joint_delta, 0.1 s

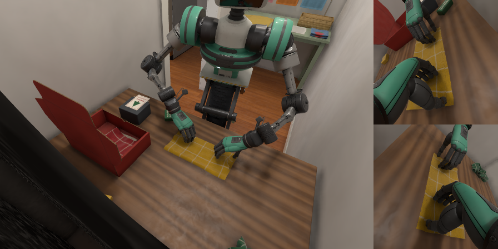R joints 30 43 -41 111 64 -62 -27, 430 -78 18, 3 5 -100, 37 93 5, 50, tips 15 15 124, 21 80 126, 4 80 125, -13 81 122, -27 81 109. L joints 31 33 -27 95 74 -81 -59, 467 133 17, 1 -5 -100, -8 100 -5, 56, tips 15 -11 124, 21 -81 126, 4 -81 125, -13 -82 122, -28 -84 109. Torso joints 259. Base. Camera 1012 124 694, -67 -23 -70, -36 93 4

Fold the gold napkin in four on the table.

R505502503507503493506505t500496500i500501500m500501500r500501500l499502500 L503502503507504494507498t500499500i500499500m500500500r500501500l500500500 B500500500
